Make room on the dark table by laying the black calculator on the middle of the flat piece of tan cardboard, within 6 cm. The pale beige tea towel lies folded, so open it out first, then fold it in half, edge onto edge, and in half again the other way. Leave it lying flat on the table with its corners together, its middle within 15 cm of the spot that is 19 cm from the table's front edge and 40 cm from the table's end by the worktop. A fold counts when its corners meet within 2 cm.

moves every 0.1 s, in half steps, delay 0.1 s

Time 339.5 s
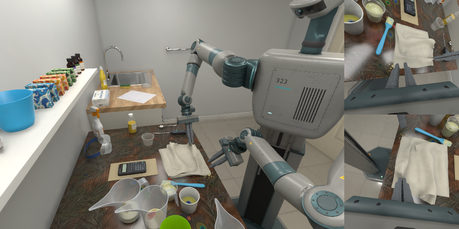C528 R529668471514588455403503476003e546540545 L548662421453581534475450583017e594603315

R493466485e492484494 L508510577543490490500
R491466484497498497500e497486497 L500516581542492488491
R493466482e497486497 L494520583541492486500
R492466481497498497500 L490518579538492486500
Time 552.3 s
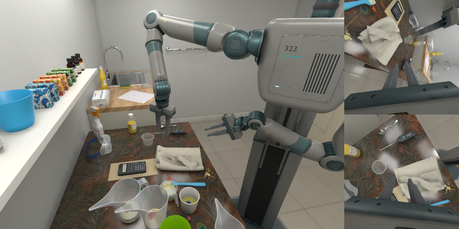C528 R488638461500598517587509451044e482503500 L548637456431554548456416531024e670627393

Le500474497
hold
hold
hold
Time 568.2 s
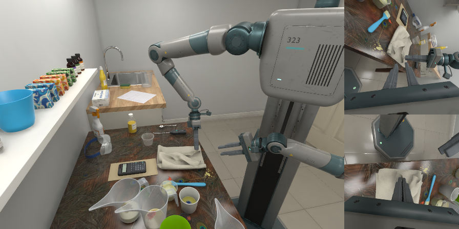C528 R535667456506591458499458409002e485538503 L563651433430553548466417544024e685622362

R500496531466494494500
R500498534464496494500
R503502537464496491500
R505506537465494490500
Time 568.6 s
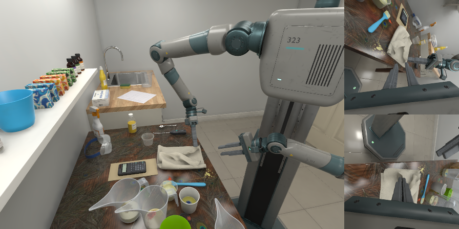C528 R535667462511580441499441419002e486538505 L563651433430553548466417544024e685622362

R505510537468494490500e526542515
R504514536471494490500
R503512529478496492500
hold
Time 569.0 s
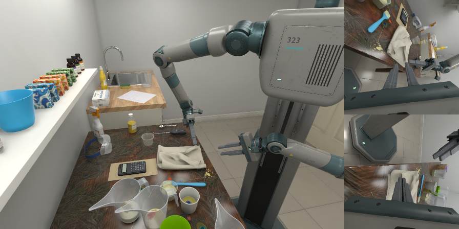C528 R535669468518567428498427432002e490545507 L563651433430553548466417544024e685622362

hold
R500498500
hold
hold
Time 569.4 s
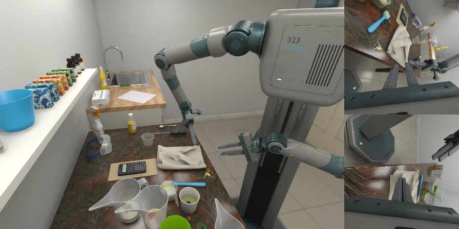C528 R535669470519564426497424434002e492548508 L563651433430553548466417544024e685622362

hold
hold
hold
R500498497
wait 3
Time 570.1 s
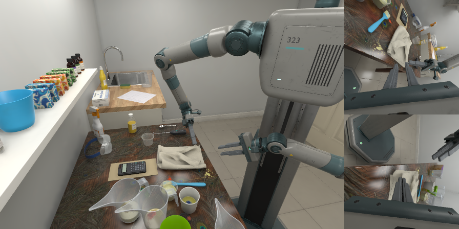C528 R535669470519564426497425434002e492548508 L563651433430553548466417544024e685622362

R508502506500510500500
R513504512501518502500
R518504519501524502500
R518504519500526503500
R517504520500526503500
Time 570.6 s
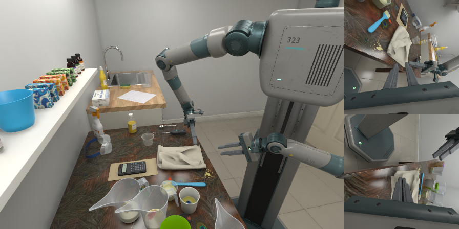C528 R536670471513564425492425434002e494550509 L563651433430553548466417544024e685622362

R518504519498524501500
R512502514498516501500
R508500506500510500500
hold
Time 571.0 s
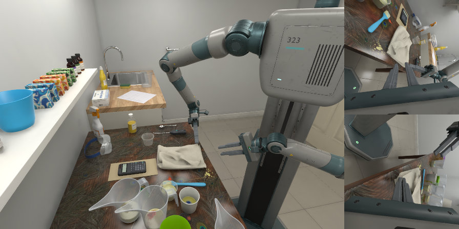C528 R539671475502564423484424437002e499554512 L563651433430553548466417544024e685622362

hold
hold
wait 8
R503504500
R504512502
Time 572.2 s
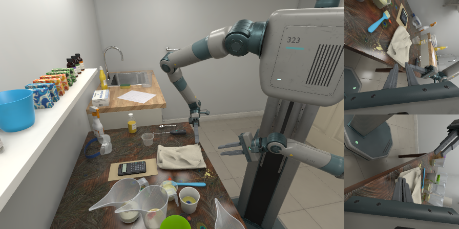C528 R539671475500564423483425437002e499554512 L563651433430553548466417544024e685622362

R505516503
R507516505
R505510503
hold
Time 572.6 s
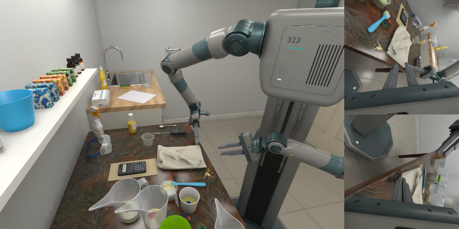C528 R540673475500564423483424437002e500556512 L563651433430553548466417544024e685622362

hold
R502500499
hold
R502498499500498500512
R501496502
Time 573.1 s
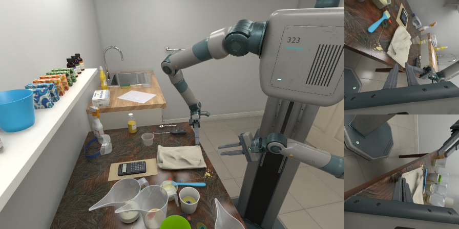C528 R540674476500564423483425437003e501557512 L563651433430553548466417544024e685622362

hold
R501496502
R500494503
R497488515
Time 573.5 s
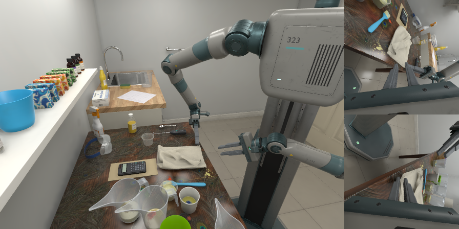C528 R540674476501564423483424437014e501557512 L563651433430553548466417544024e685622362

R493480529501500502505
R478474529511496504500
R460470518521490503504
R443468504531486505500
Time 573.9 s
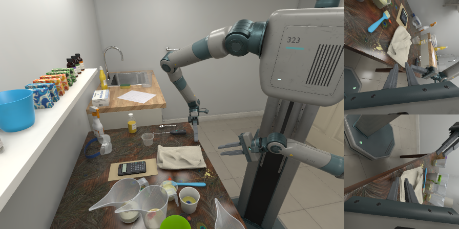C528 R538671480501567426485426434023e499554513 L563651433430553548466417544024e685622362

R434466496535484504503
R431466493538484505500
R428468492538482505504
R426472489538482505500
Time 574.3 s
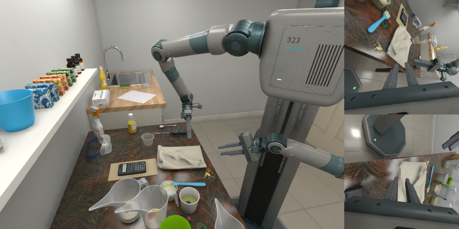C528 R526665480505581442493442419030e488537508 L563651433430553548466417544024e685622362

R420474486536482506505
R414478481534486506500
R410484477532492507504
R414490476528494505500
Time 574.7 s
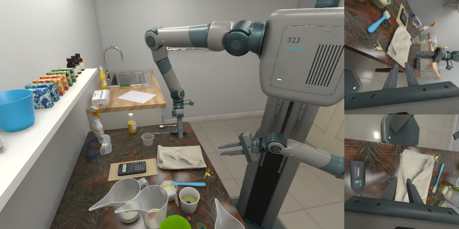C528 R512661478507592461504461408039e481520502 L563651433430553548466417544024e685622362

R421494475525496505500
R428494477522496505505e484474474
R433496476521498506500e479482466
R436496480519496505500e476488460
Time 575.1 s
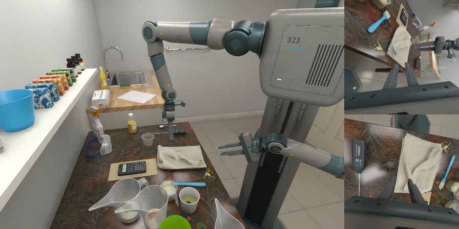C528 R497661473504597475507475403044e479513498 L563651433430553548466417544024e685622362

R439498478518496506500e474492454
R453496482514498504500e480492464 L503498500
R475498489e487498475
R492498496e495500491
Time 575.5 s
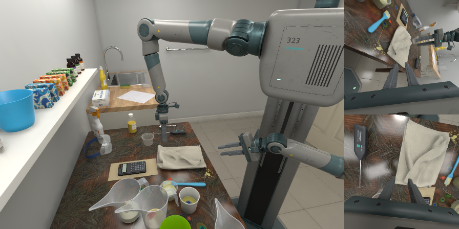C528 R488660470503599485509485402044e475510491 L563651433430553548466417544024e685622362

Re500502500
hold
hold
R503498500500502500503
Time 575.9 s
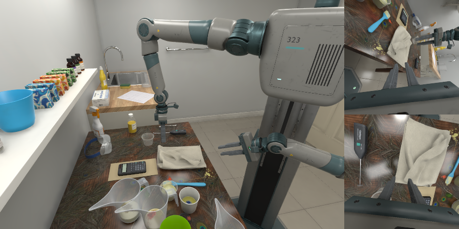C528 R487660470502599486509486401044e474510490 L563651433430553548466417544024e685621362

R500500497500516500500
R498502491502530499500
R497506490503542500503
R497506487503546500506
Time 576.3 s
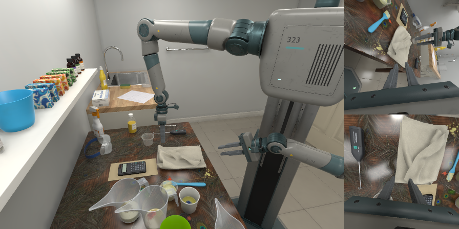C528 R486661469501599486498486401050e474511490 L563651433430553548466417544024e685621362

R498506488501548502500
R497506490501548502503
R497506490501548502500
R495506488503546500503
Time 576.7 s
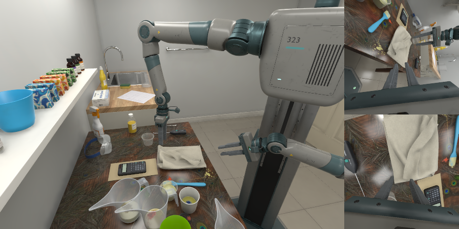C528 R485662467497599488470487405056e475513491 L563651433430553548466417544024e685621362

R497504490503546500500
R497506490502546499500
R498506491500548500500
R497508490501546502505
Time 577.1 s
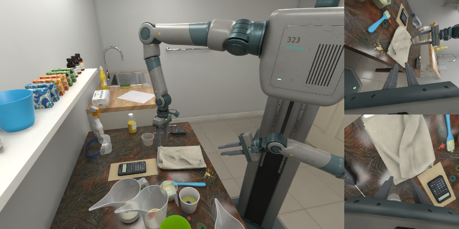C528 R484664465494599490445489417059e476515493 L563651433430553548466417544024e685621362

R498510491501542502500
R501516492503536500500
R502524493500524500500
R503532495
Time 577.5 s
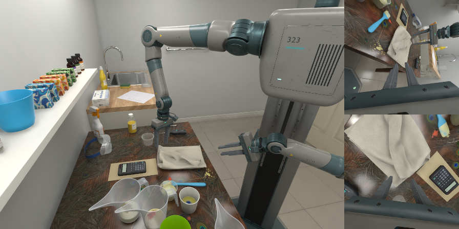C528 R484666464492599493426489433064e477519496 L563651433430553548466417544024e685621362

R503538497
R504538499
R504528499
hold
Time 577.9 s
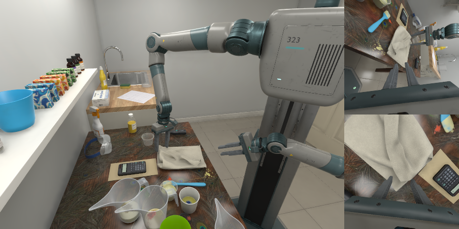C528 R484673463492599493424489436064e482528502 L563651433430553548466417544024e685621362

hold
hold
R502498499500500500485
hold
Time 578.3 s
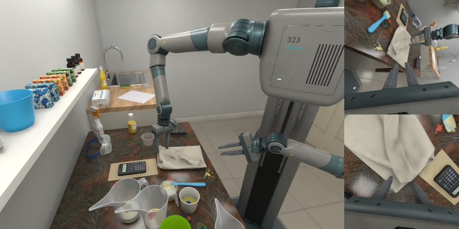C528 R484674463492599493424489436064e483530503 L563651433430553548466417544024e685621362

hold
R503496500
R503496500501500502485
hold
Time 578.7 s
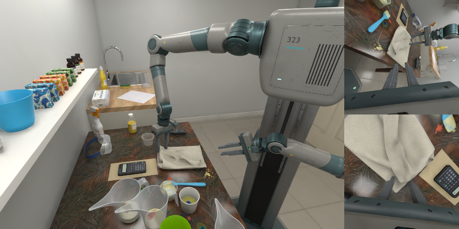C528 R484674463492599493424489436036e483530503 L563651433430553548466417544024e685621362

hold
hold
R504498499500500500490
R504498499500500500490
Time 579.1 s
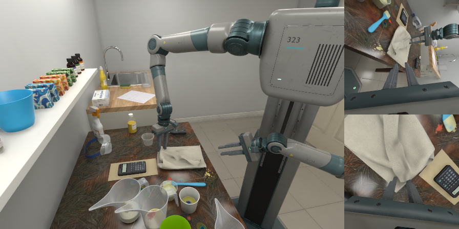C528 R484674463491599494424489435024e483530503 L563651433430553548466417544024e685621362

hold
hold
R503498500500500500487
hold
hold
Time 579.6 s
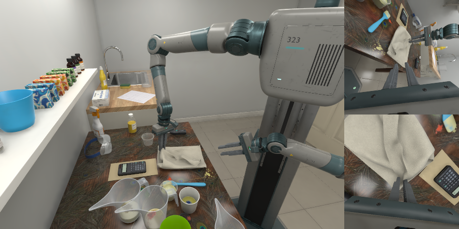C528 R484674463492599494424489435011e484530503 L563651433430553548466417544024e685621362

hold
R502500499500500500494
R502500499500500500494
hold
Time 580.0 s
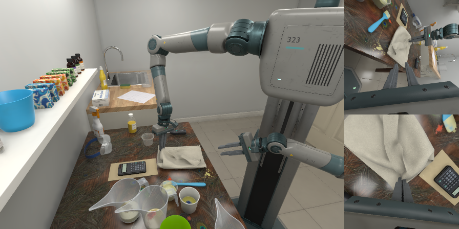C528 R484674463492599494424490435003e484531503 L563651433430553548466417544024e685621362

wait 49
R501496502
R500490506
R496484511
R493478514
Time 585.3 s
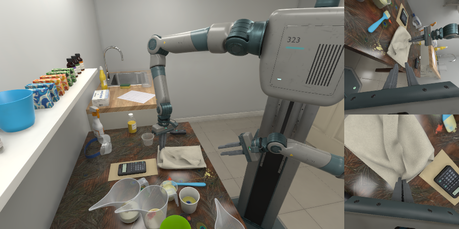C528 R484674463492599494424490435003e483530503 L563651433430553548466417544024e685621362

R494478515
R498484510
hold
hold
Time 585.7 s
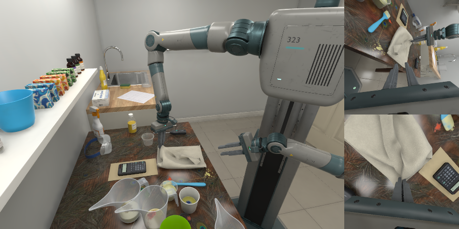C528 R483671465492599493424489435003e481525500 L563651433430553548466417544024e685621362

hold
hold
hold
hold
hold
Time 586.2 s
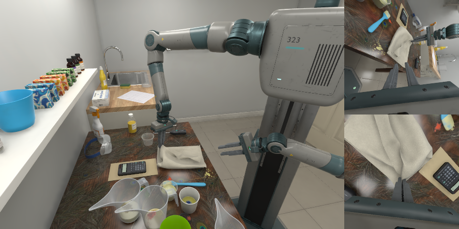C528 R483671465492599494424490435003e480525500 L563651433430553548466417544024e685621362

hold
R498494507
R494492515
R491492521
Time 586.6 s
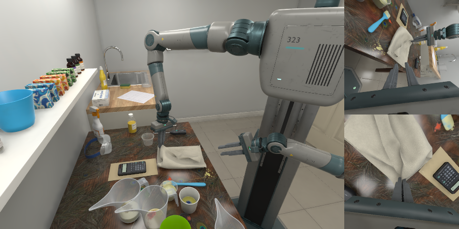C528 R483670466492599494424490435003e480525500 L563651433430553548466417544024e685621362

R494494521
R494496521
R492498522
R492502522
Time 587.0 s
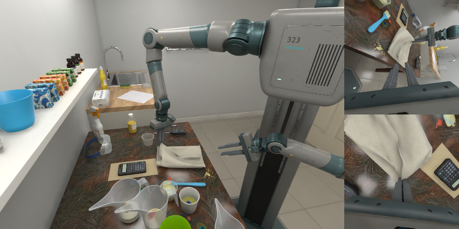C528 R481670469492599493424490435003e479522498 L563651433430553548466417544024e685621362

R494504521
R496504514
hold
hold
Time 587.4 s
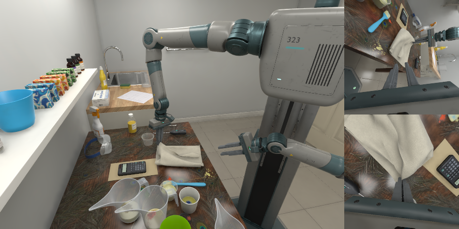C528 R479671472492599494424490435003e479522498 L563651433430553548466417544024e685621362

hold
hold
R501500502512500508500
R501502504524500516500
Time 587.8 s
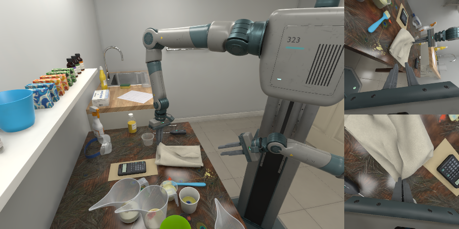C528 R479671472492599494424490435003e479522498 L563651433430553548466417544024e685621362

R502502509534500521500
R502500509538500523500
R502498509539500522500e550590544
R502500509539500522500
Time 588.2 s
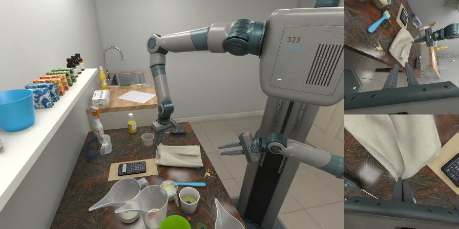C528 R479671474480597513425493434003e483529503 L563651433430553548466417544024e685621362

R502498509539500522500
R499498508539500525500
R501496507539500525500
R502496506538500523500
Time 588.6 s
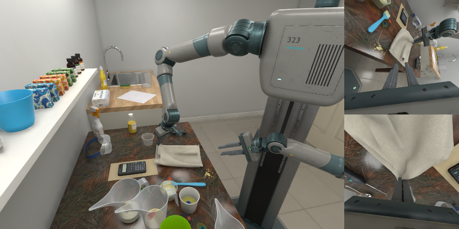C528 R479671475468588534426499433003e492547508 L563651433430553548466417544024e685621362

R503496503527500516500
hold
hold
hold
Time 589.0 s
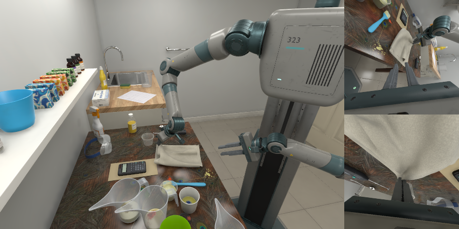C528 R479671475461579547426503433003e498561507 L563651433430553548466417544024e685621362

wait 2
R501498502
R501502504
R501504507500500500519
R501504507
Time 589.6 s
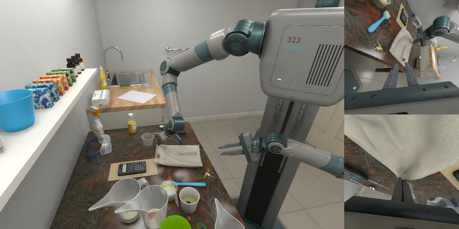C528 R479671476461579547426503433003e499562507 L563651433430553548466417544024e685621362

hold
R501500502
hold
hold
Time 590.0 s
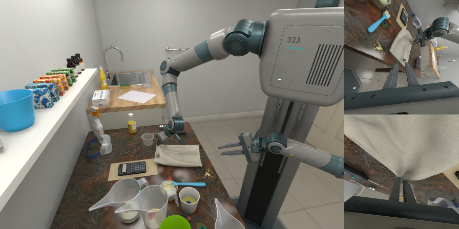C528 R479672477461579547426503433022e499562507 L563651433430553548466417544024e685621362

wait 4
R505476496
R511456491497500500503
R524446488493502495500
R539452488487504490503
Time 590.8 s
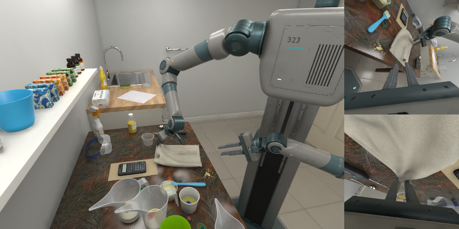C528 R479669476461580546426502433025e497559507 L563651433430553548466417544024e685621362

R558462485477508482500
R571470482471510478503
R583474480467510473500
R587476479464510473504
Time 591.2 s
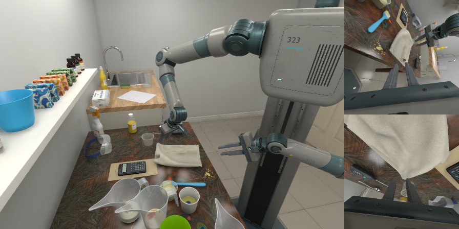C528 R486663474467586540424501435031e492547508 L563651433430553548466417544024e685621362

R588476478464510473500
R591478478466512472505
R601484477468518475500
R611490480469524479504
